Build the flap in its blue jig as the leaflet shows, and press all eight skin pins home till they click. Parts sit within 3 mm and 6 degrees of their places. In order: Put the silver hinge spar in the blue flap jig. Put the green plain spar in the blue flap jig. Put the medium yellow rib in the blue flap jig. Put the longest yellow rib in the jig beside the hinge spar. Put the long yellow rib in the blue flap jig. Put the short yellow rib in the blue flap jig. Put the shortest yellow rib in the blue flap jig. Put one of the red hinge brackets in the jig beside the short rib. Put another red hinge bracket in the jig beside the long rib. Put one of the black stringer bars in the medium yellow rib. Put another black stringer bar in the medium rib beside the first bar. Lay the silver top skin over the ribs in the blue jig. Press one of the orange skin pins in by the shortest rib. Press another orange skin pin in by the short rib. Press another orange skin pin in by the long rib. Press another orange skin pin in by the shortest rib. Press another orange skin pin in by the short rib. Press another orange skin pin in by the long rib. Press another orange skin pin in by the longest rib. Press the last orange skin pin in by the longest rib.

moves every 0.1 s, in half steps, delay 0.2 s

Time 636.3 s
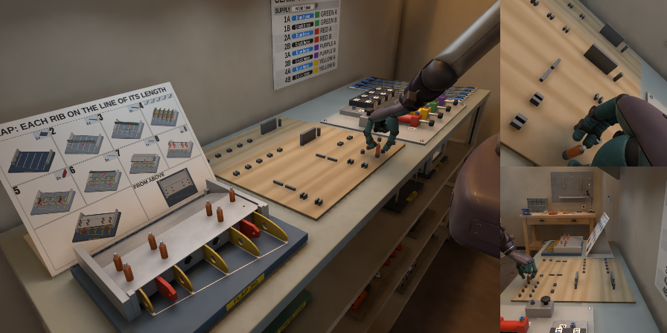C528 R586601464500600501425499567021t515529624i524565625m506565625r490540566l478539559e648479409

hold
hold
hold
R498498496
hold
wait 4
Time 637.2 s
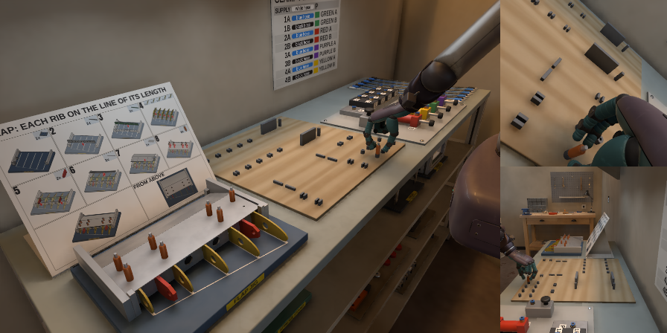C528 R586601464500600501425499567021t515529624i524565625m506565625r490540566l478539559e648480410

R498498500498502498500t500504500i500496500m500495500
hold
Rt500504500i500496500m500494500
Rt500504500i500496500m500494500
Ri500496500m500494500
Rt500504500i500495500m500494499
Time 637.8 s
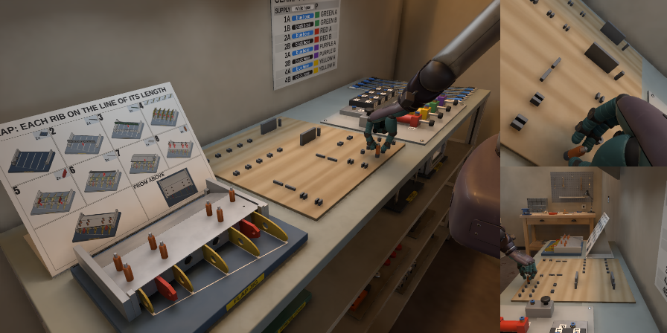C528 R586601464500600500426500567013t515533624i524561625m506560626r490540566l478539559e646479410

Rt500502500i500495500m500497499
Rt500499500i500495500m500500499
hold
Rt500506498i499499499m500497499
Rt500508498r500500497l501501498
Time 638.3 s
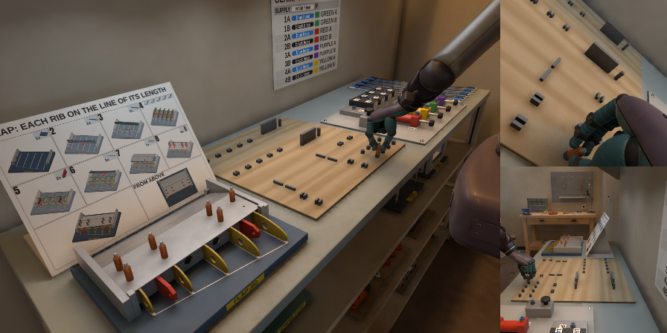C528 R586601464501600500426501567005t515534625i524555626m506555625r490540566l478539559e646479410

hold
Rt500505499r500500497l501500497
Ri499497499r500501498l500500498
Rm500496498r500501498l500500498
hold
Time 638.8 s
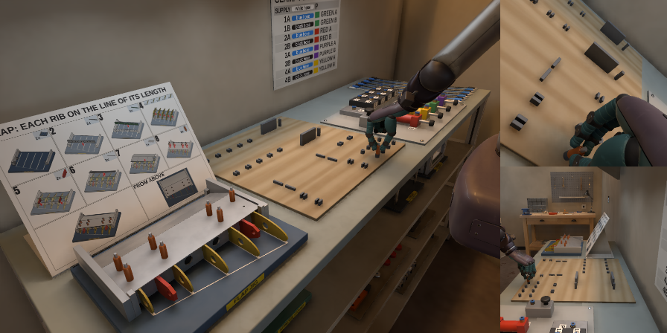C528 R586601464501600500426501567004t515536624i524556625m506555626r490540562l479540557e646479410

R500498496
R500496496r500501499l500501499
R500492496t500506498
R500488498r500500499
R498484498
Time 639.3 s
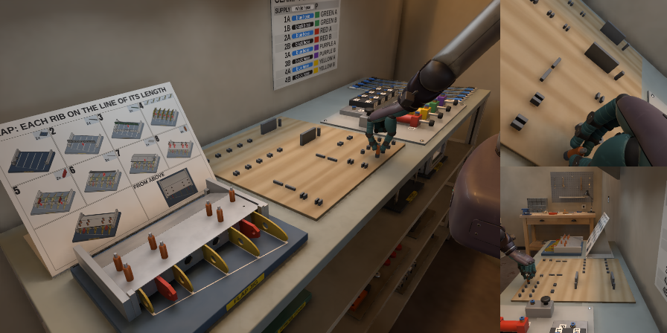C528 R586601464501600500426501567004t515536624i523555625m507554625r490541560l479540555e646479410

R498480498r500500499l500500499
R498476498
R500470498
R500468498
R500466498
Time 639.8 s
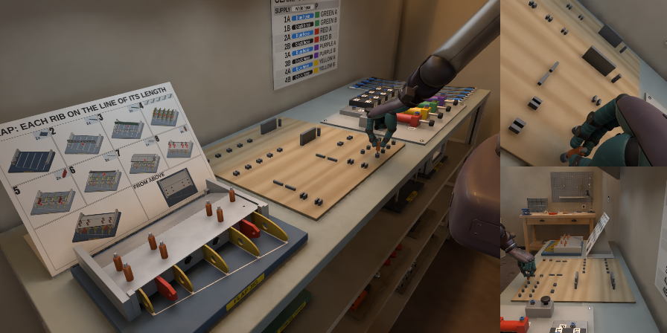C528 R586598464501600500426501567004t515536624i523555625m507554625r490541559l478541554e645477409

R500460498m499496498r500501499
R500454496e474460469
R487450487500498500500
R471452475500494500500
R452456462500490500500
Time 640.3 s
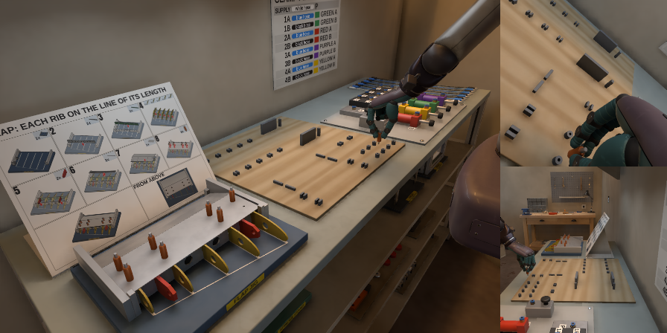C528 R586590464501600500426501567003t515536624i523555625m506554625r490542559l478541554e642471404

R442462453500488500500
R433472445500480500500
R427480440500472502500
R425488438500464502500
R425490438500458502500
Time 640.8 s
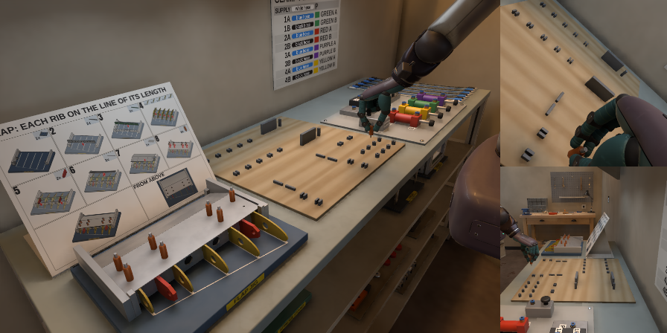C528 R576583457501600500421500561003t515536624i523555625m506554625r490542558l478541554e635463399

R425492438500456500500
R425492438500456500500
R423494438500456500500
R423496436498456500500
R421496436498456502500
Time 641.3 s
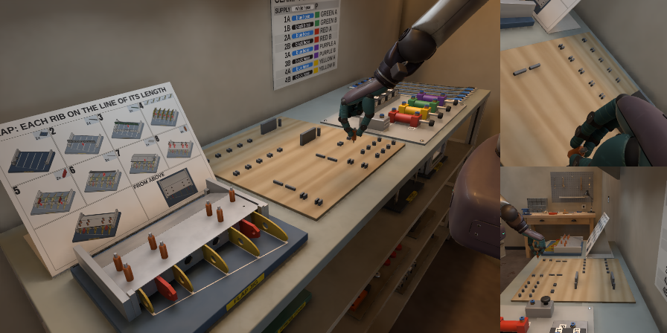C528 R561581445500600500407500537003t515536624i523555625m506554625r490542558l478541554e632463400

R423494436498456502500e459502520
R423492438500456502500e457502520
R425492438500458500500e453502518
R425494438500458500500t499506498i500497499l500500499e455506522
R427496438500456500500e453510524
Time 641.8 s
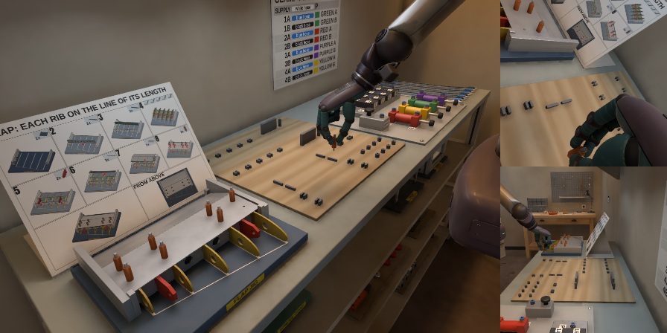C528 R545580433500600500400500508003t515536624i523555625m506554625r490542558l478541554e625463404

R427496438500456502500e451510524
R427496438500456502500e447512525
R425494438500456502500e443514523
R423494438500456502500e441516523
R425494436498456500500e437518523
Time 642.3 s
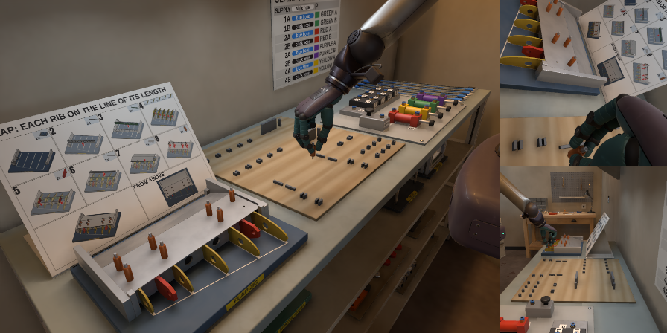C528 R531580422500600500402500479003t515536624i524555625m506554625r490542558l478541553e615464408

R425496434498456500500
R427498436500458500500
R427498438500458502500
R427496438500456502500
R425496440500458502500
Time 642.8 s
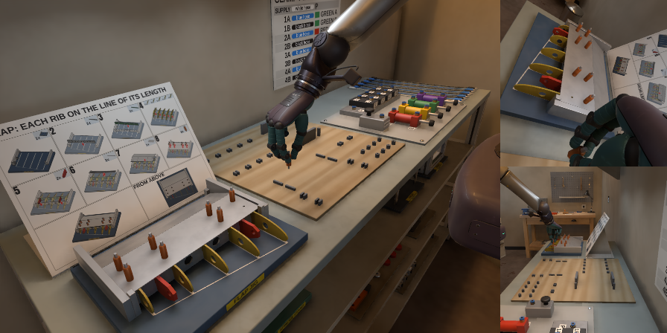C528 R517579411500600499411500454003t515536624i524555625m506554625r490542558l478541553e603468413

R425498442500460502500
R427506444500466500500
R433514445500476500500
R439524447500484500500
R450528456
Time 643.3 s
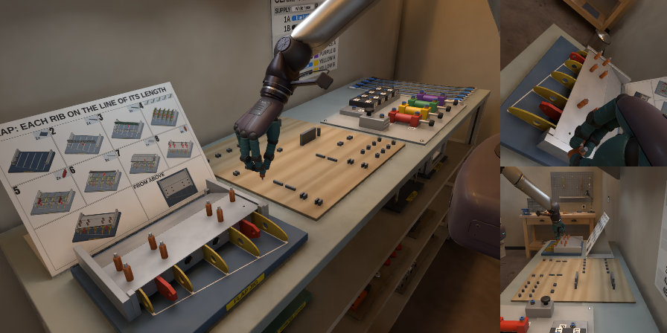C528 R501579399500600499428499430003t515536624i524555625m506554625r490542558l478541553e589473416

R460532466500494502500
R477530479
R489528489
R498522496
R500516500
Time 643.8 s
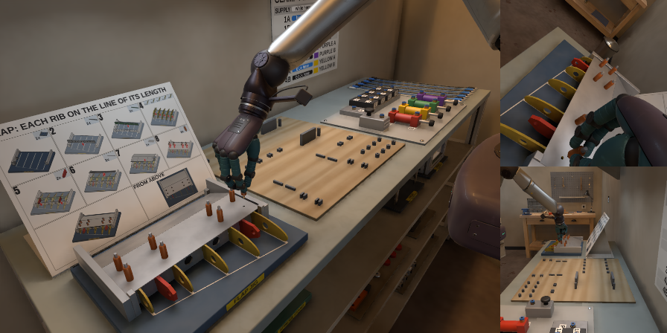C528 R492585392500600499433499426003t515536624i524555625m506554625r490542558l478541553e578478417

hold
hold
hold
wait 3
R504498502t499505499m500495498
R506498502
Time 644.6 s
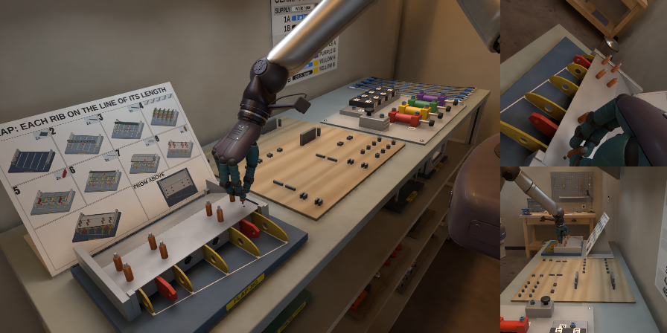C528 R491588392499600499433499426003t515536624i524555625m506554625r490542558l478541553e576481418

hold
hold
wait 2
R502500500502500498500
R500500498504500498500
R500502498
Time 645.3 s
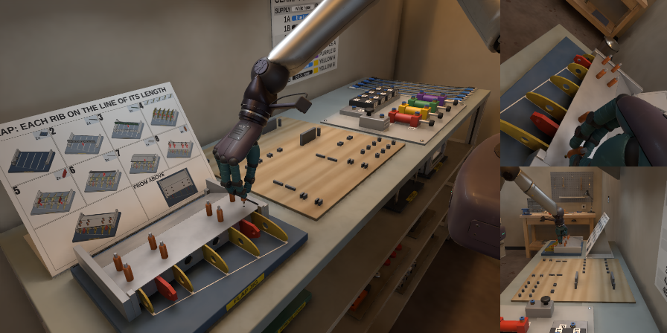C528 R492588392499600499433499426003t515536624i524555625m506553625r490542558l478541553e576481418

R500502498504500498500
R502504498
hold
R502504500502500500500
R502504500
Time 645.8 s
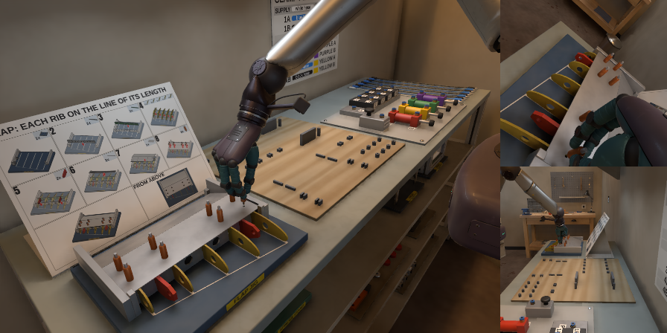C528 R491588392501600501433501426003t515536624i524555625m506553625r490542558l478541553e575480417

R504504498
R504504498
R504504498
R502504500
R502504500
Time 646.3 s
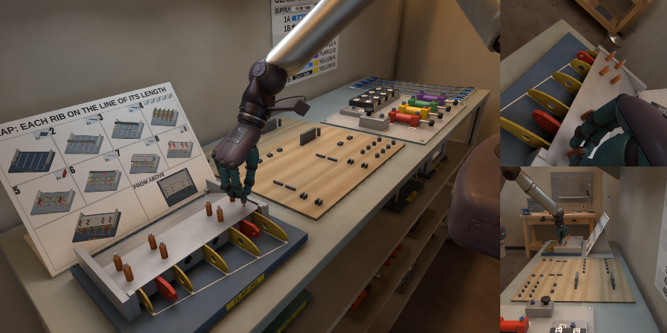C528 R492589392501600502433502426003t515536624i524555625m506553625r490542558l478541553e574480416

hold
hold
hold
R502502500t500508497r500500499
R502504500i499497499l501501499
